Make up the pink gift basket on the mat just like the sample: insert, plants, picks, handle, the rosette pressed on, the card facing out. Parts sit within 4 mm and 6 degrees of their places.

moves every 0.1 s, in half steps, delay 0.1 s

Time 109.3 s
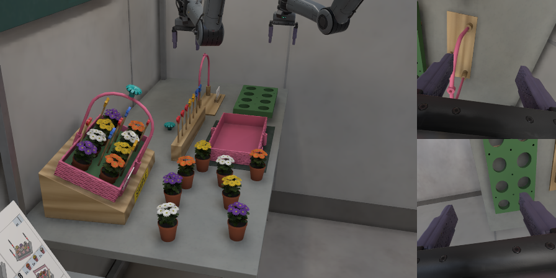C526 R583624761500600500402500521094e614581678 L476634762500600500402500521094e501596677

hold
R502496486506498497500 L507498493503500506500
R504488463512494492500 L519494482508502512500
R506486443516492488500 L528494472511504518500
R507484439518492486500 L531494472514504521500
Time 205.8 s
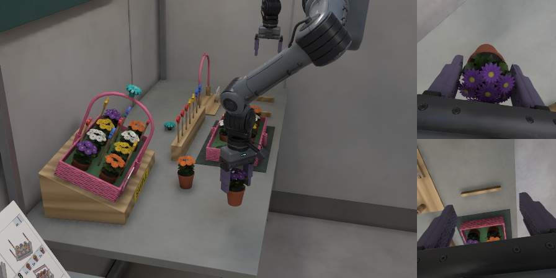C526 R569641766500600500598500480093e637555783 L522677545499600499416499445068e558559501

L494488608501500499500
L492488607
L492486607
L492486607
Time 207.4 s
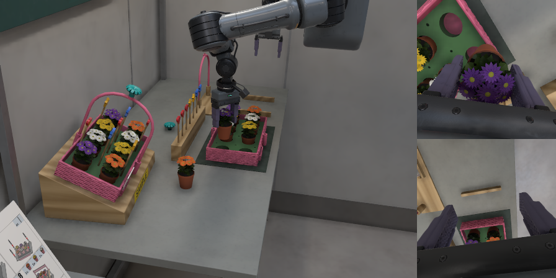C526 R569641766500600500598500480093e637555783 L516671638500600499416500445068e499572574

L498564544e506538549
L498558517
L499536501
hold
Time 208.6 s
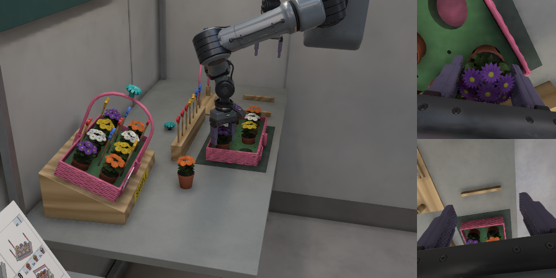C526 R569641766500600500598500480093e637555783 L516693645500600500416500445068e503585583

hold
hold
L500500500500500500514
L500500500500500500512
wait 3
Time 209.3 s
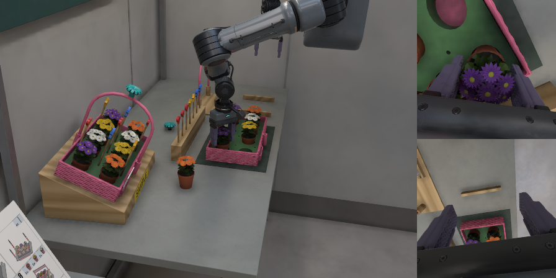C526 R569641766500600500598500480093e637555783 L516693645500600500416500445072e503585583

hold
hold
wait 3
L500468497
L498434493e485458487
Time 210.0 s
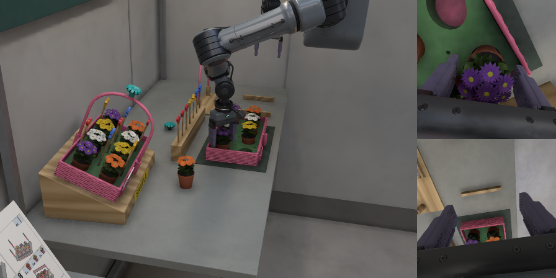C526 R569641766500600500598500480093e637555783 L516692645500600500416500445080e502584582

L488418478e482442470
L481420458
L472440433
L465462417500500500506
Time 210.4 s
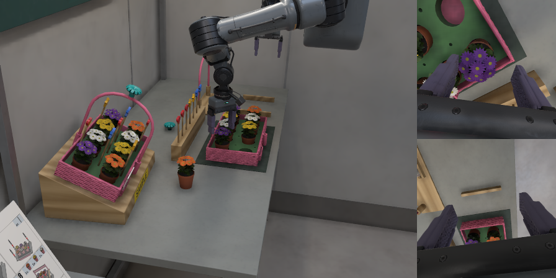C526 R569641766500600500598500480093e637555783 L513675638500600500416500446080e499572571

L462486405
L460500404e523478410
L460506404e527480417
L459506406e532482421
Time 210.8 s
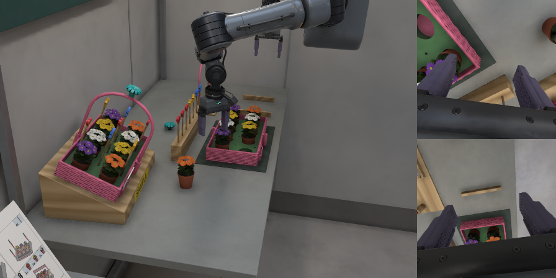C526 R569641766500600500598500480093e637554783 L504672618500600500416500446086e504567550

L457508404
L457508404
L459510406
L461510410
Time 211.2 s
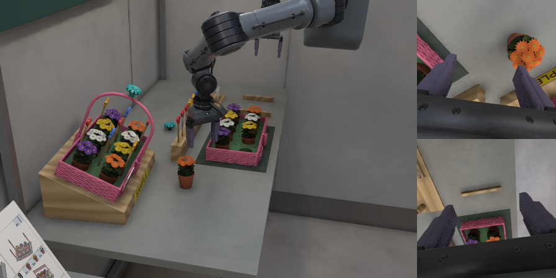C526 R569641766500600500598500480093e637554783 L495674596500600500416500446086e512565534

L468514425e525494466
L476518446e515496481
L486512474
hold
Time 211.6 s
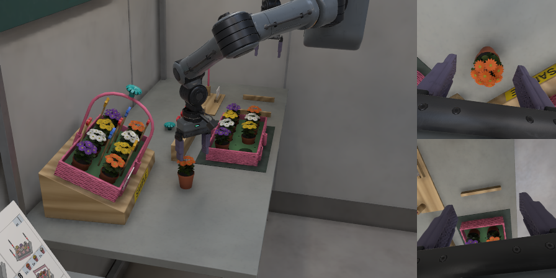C526 R569641766500600500598500480093e637555783 L488677582500600500416500445086e517564529

L500500500
hold
L499504501
L489518517
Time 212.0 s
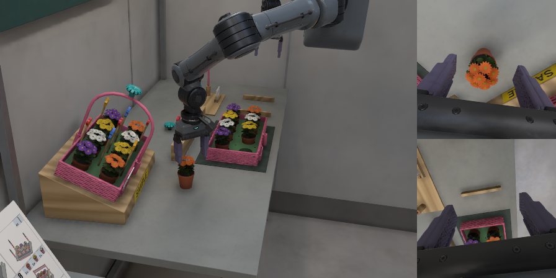C526 R569641766500600500598500480093e637555783 L488677582500600500416500445086e516564529

L480536533
L479552535
L484562526
L492560515
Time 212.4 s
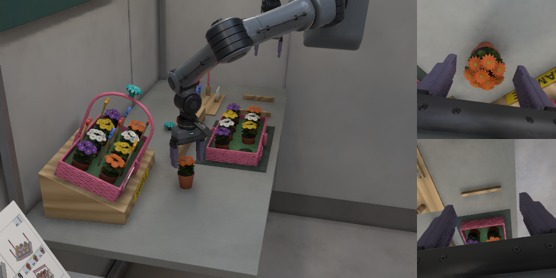C526 R569641766500600500598500480093e637555783 L484688588500600500416500446086e511571538

L497550506
L500528500
hold
hold
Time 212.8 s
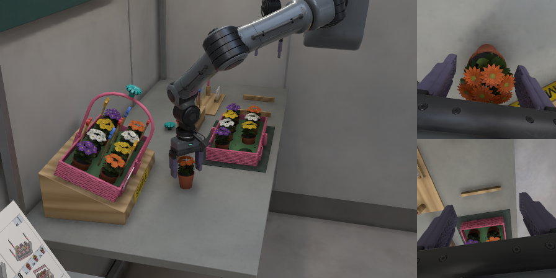C526 R569641766500600500598500480093e637555783 L484695589500600500416500446086e511575541

L499498499500500500476
hold
L500500500
hold
hold
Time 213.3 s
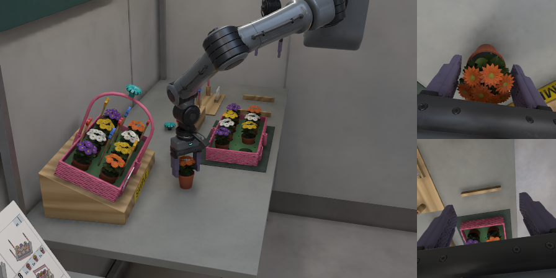C526 R569641766500600500598500480093e637555783 L484695589500600500416500446068e511575541

hold
L500496500
L500476500e496482499
L500452500
L499432499
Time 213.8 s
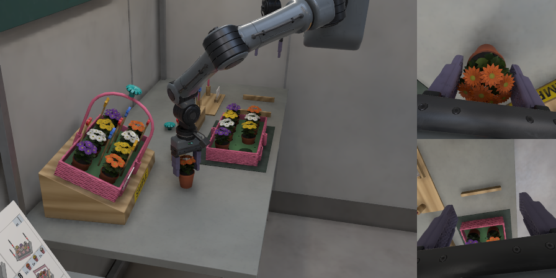C526 R569641766500600500598500480093e637554783 L484691589500600500416500446068e511571539

L501430499499500499500
L500456500
L499486501
hold
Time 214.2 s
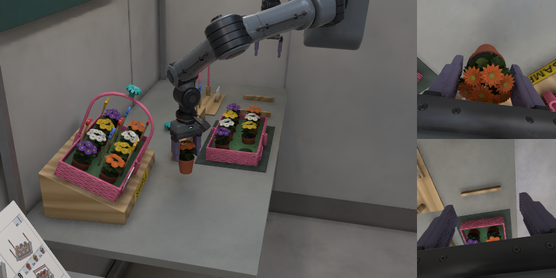C526 R569641766500600500598500480093e637554783 L484680589500600500416500446068e511566536

hold
L524494522
L547488546
L565484562e487500520
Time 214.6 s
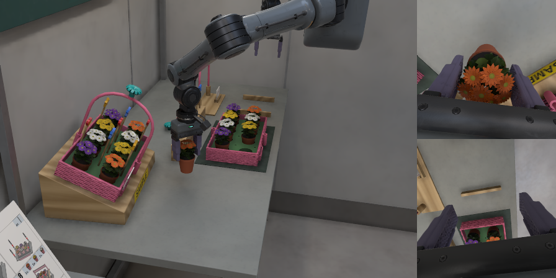C526 R569641766500600500598500480093e637554783 L487679592500600500416500446068e511567537

L571480568e482500529
L574480570e479506538
L575480572e478512545
L575480572e476512553
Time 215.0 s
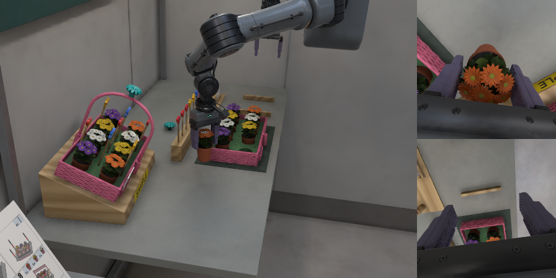C526 R569641766500600500598500480093e637554783 L503675607500600500416500445068e506568545

L574480570e473508562
L574480570
L575482572
L575488572
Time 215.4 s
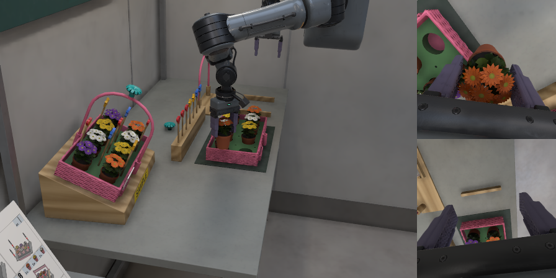C526 R569641766500600500598500480093e637554783 L520670623500600500416500445068e501571561

L574498570e483514601
L565526562e493524597
L553552551e506546576
L534560531e512548543
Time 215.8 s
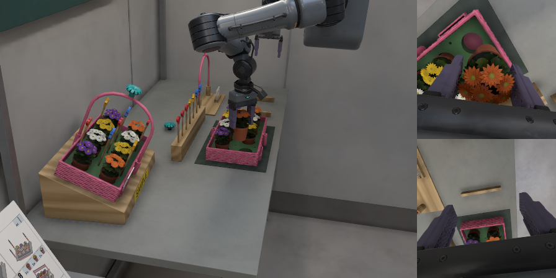C526 R569641766500600500598500480093e637554783 L535674637500600499416500446068e500578581

L513556512e512538516
L501534501e507520501
hold
hold
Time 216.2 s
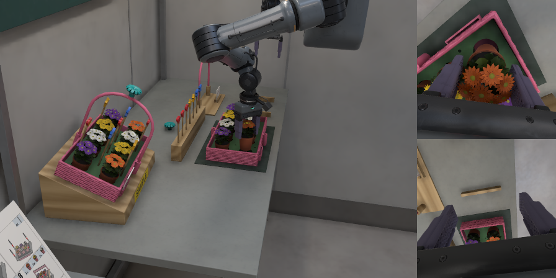C526 R569641766500600500598500480093e637554783 L538683640500600500416500446068e502583584

L500498500
L500502500
L499522501
L501542501
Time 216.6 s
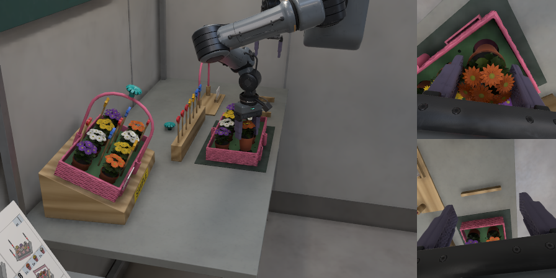C526 R569641766500600500598500480093e637554783 L538685640500600499416500446068e502584584

L501544501
L499536501501500501500
L500520500
hold
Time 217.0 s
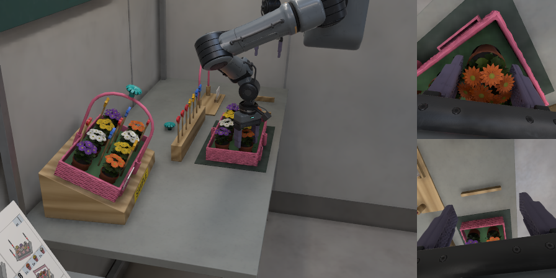C526 R569641766500600500598500480093e637554783 L538693640500600500416500446068e504589584

hold
hold
L500500500500500500514
L499500501500500500512
hold
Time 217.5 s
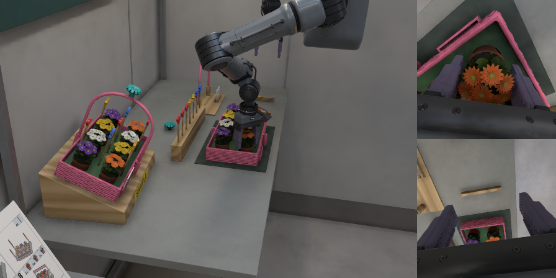C526 R569641766500600500598500480093e637554783 L538693640500600500416500446074e504589584

L500500500
hold
hold
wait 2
L497466503500502500500e489476503
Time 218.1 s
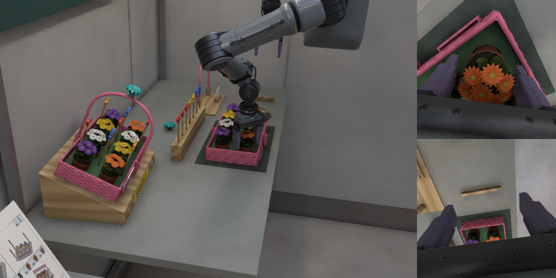C526 R569641766500600500598500480093e637554783 L538693640500600500416500446080e504589584

L490430508500504500500e480454507
L473412521500508500500
L459414533500514500500
L441426547500522500500
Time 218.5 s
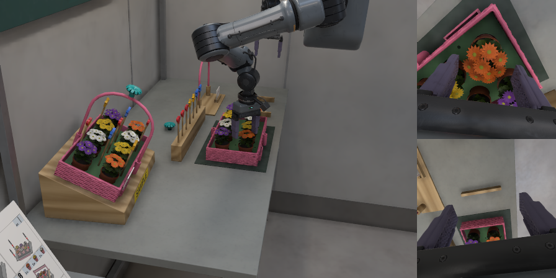C526 R569641766500600500598500480093e637555783 L534678643500600500414500450080e500577586

L429444557499528499460
L422460562499532499460e493454543
L419468565500536500460e496458545
L418472566501536501500e499462545
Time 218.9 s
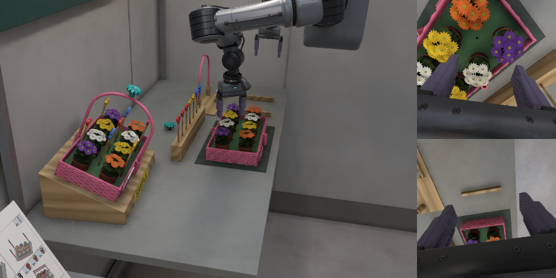C526 R569641766500600500598500480093e637554783 L519666656500600500405500470080e498567594

L418474566501536501500
L418474566500538500500
L418474566500536500500
L417480567501534501466
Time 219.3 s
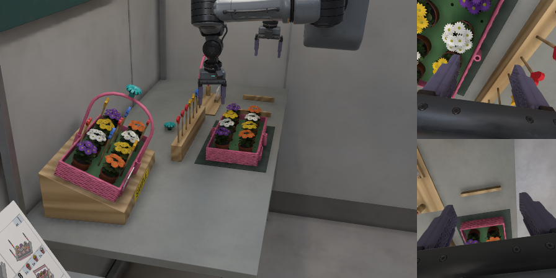C526 R569641766500600500598500480093e637555783 L501661671501600500400501498061e500561606

L419492565500532503500
L437512548500524503500
L459526533501514501500
L479522514500506500500
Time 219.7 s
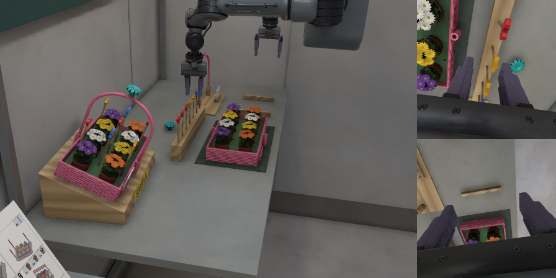C526 R569641766500600500598500480093e637555783 L485660683500600500402500519034e505561620

hold
hold
hold
hold
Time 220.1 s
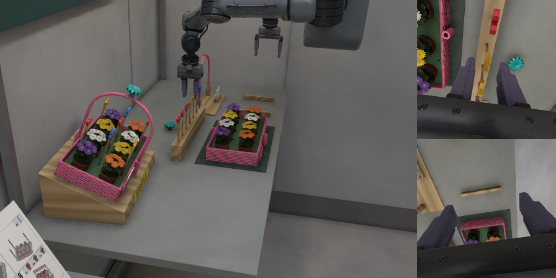C526 R569641766500600500598500480093e637555783 L484662684500600500402500521034e506562621

hold
L500534500
L499566501
L503572503500502500500
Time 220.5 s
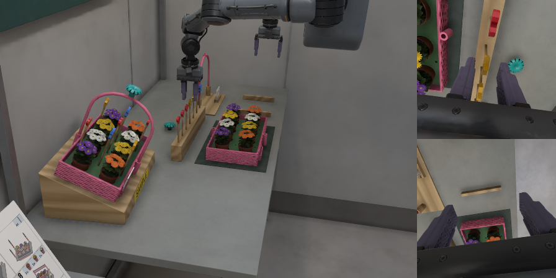C526 R569641766500600500598500480093e637555783 L483670684500600500402500520034e507567623

L501560501e518532519
L499536499
hold
hold
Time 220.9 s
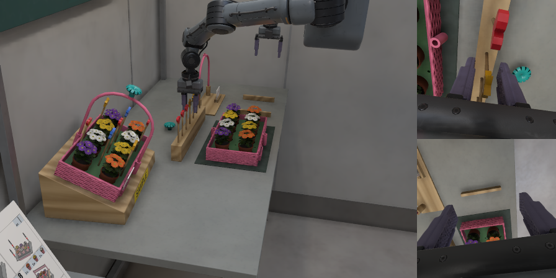C526 R569641766500600500598500480093e637555783 L484678684500600500402500521034e510572626

L500500500501500501465
L501500501
hold
hold
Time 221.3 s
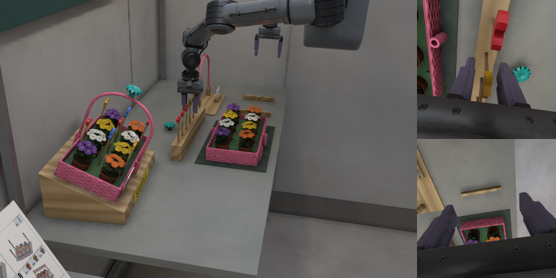C526 R569641766500600500598500480093e637555783 L484678684500600500402499521034e510571625

hold
hold
hold
hold
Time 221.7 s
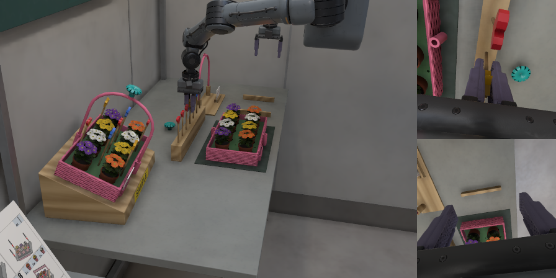C526 R569641766500600500598500480093e637555783 L484678685500600501402499521011e510571625

L500496500
L500472500
L499446499
L497426500
L500424500
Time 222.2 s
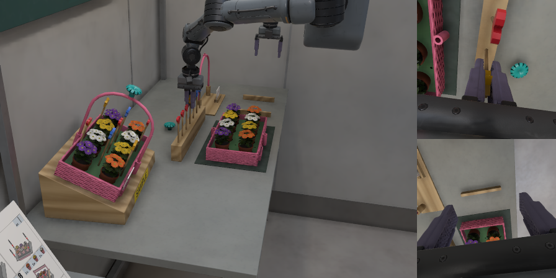C526 R569641766500600500598500480093e637555783 L484670684499600501402499521011e506565622

L500450500
hold
L501500501499500499500
hold
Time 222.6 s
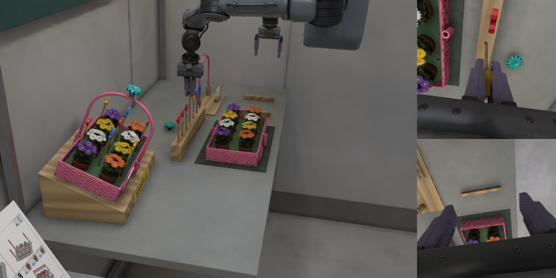C526 R569641766500600500598500480093e637555783 L484661684500600500402500521011e506561621

L500500500
L500496497
L507468495
L517440491
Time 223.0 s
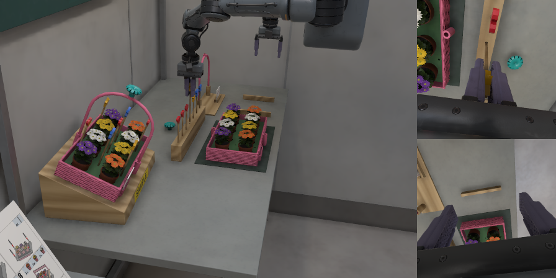C526 R569641766500600500598500480093e637555783 L484660684500600500402500521011e505559620

L539432478e478448459
L564442466e482436454
L581460455499500499500e484452450
L588478451497500497500e488472457
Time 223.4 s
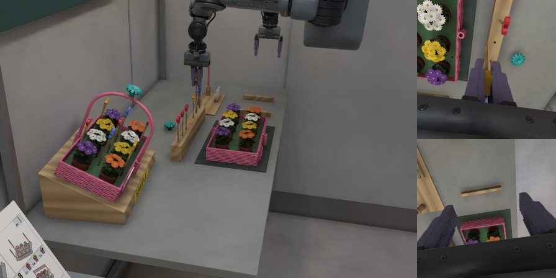C526 R569641766500600500598500480093e637554783 L494646679499600500402499521011e501548610

L593488449e493472466
L591490451e496476475
L593494449497500497500e495488476
L594496448e495498479
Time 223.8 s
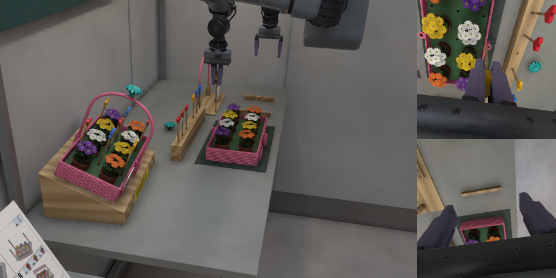C526 R569641766500600500598500480093e637554783 L514643667500600499402500521011e499543603

L593496449e498500487
L591498451497500497500
L587514452
L581534455
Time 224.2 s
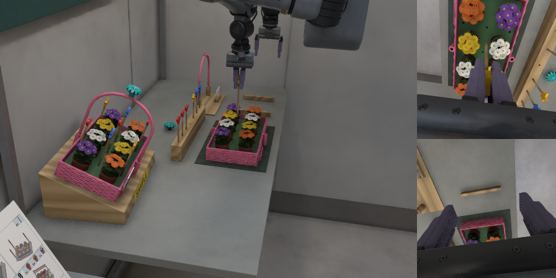C526 R569641766500600500598500480093e637555783 L535643656501600498402501521011e499545601

L565560465
L543580477499500499500
L524578489e504554517
L508562497
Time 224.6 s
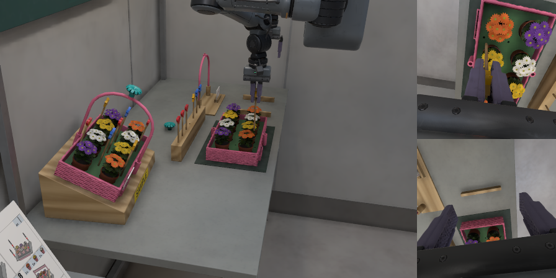C526 R569641766500600500598500480093e637555783 L547657649502600496402503521011e499557606

L501534499
hold
hold
L499500501
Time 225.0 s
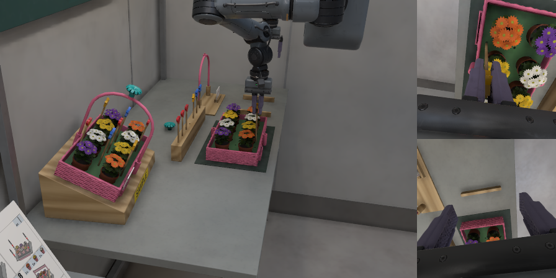C526 R569641766500600500598500480093e637554783 L548664649502600497402502521011e500560606

hold
hold
L500512503
L500524506
L500526506
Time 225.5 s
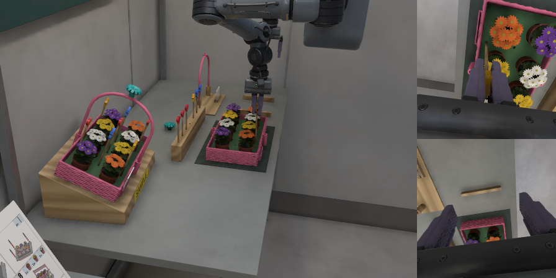C526 R569641766500600500598500480093e637554783 L547666649502600496402503521011e500562607

L501520501
L500514500
L500512500
L500510500
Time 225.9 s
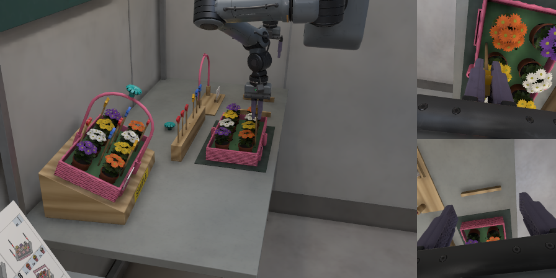C526 R569641766500600500598500480093e637554783 L548670650502600497402502521011e501565607

L500512500
L500518500
L501524499
L501524499
